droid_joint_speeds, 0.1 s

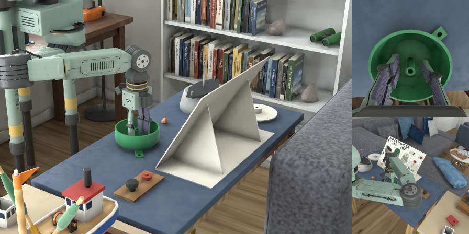R joints 76 102 -82 140 -76 86 -110, 531 -23 43, 0 0 -100, -9 -100 0, 46. Torso joints 569. Base. Camera 1509 -1378 862, -48 77 -42, 85 53 1

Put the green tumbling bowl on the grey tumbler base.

[-0.01, 0.00, 0.00, 0.00, 0.00, 0.00, 0.01, 0.62, -0.001, 0.000, 0.000, 0.00]
